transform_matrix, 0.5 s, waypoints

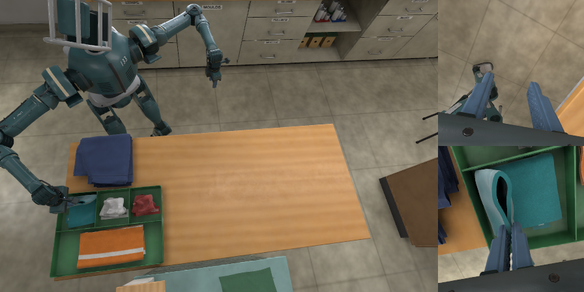R 412 -498 130, -1 1 -100, 84 -55 -2, 5. L 307 447 176, 1 0 -100, 94 -34 1, 44. Base. Camera 940 -160 1323, -25 30 -92, 64 76 8
right matrix: 0.549 0.836 -0.013 0.412 0.836 -0.548 0.013 -0.498 0.004 -0.018 -1.000 0.130; gripper: 0.005
left matrix: 0.336 0.942 0.005 0.307 0.942 -0.336 -0.002 0.447 0.000 0.006 -1.000 0.176; gripper: 0.044
base: 0.000 0.000 0.000

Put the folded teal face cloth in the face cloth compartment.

right matrix: 0.548 0.822 -0.154 0.456 0.836 -0.538 0.103 -0.531 0.002 -0.185 -0.983 0.087; gripper: 0.000
left matrix: 0.336 0.942 0.005 0.307 0.942 -0.336 -0.002 0.447 0.000 0.006 -1.000 0.175
